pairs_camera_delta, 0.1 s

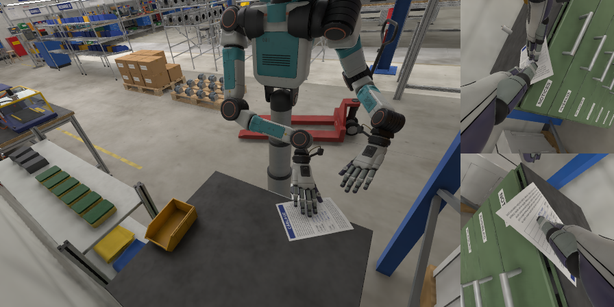R 269 167 831, -10 81 58, 9 59 -80, 25, tips 56 104 74, 28 140 93, 5 149 98, -17 141 93, -39 121 81. L 477 98 783, 24 87 44, 84 -41 36, 26, tips 56 -104 74, 27 -140 92, 4 -149 97, -18 -142 93, -39 -121 80. Camera 1643, -12 -78 -62

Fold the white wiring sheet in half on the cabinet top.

R: position x=-6 y=-8 z=-10 rotation rx=+1.6 ry=-1.3 rz=-0.3 grip=-4 thumb thumb_x=+0 thumb_y=+0 thumb_z=+0 index index_x=+1 index_y=-5 index_z=+5 middle middle_x=+2 middle_y=-3 middle_z=+3 ring ring_x=+0 ring_y=-1 ring_z=+0 little little_x=+0 little_y=-1 little_z=+0 | L: position x=+0 y=+1 z=-1 rotation rx=+0.0 ry=-0.1 rz=-0.1 grip=+1 thumb thumb_x=+0 thumb_y=+0 thumb_z=+0 index index_x=+0 index_y=+0 index_z=+0 middle middle_x=+0 middle_y=+0 middle_z=+0 ring ring_x=+0 ring_y=+0 ring_z=-1 little little_x=+0 little_y=+0 little_z=+0
